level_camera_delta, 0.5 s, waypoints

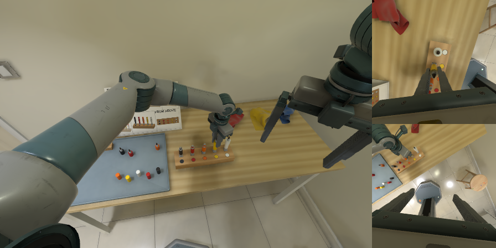R 258 328 215, 0 100 -1, 86 0 -51, 128. L 154 687 484, 2 100 0, 47 0 -88, 24. Base. Camera 815, 0 75 67, 100 0 0

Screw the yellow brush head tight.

R499500500 L498501499500485502515 B500500500
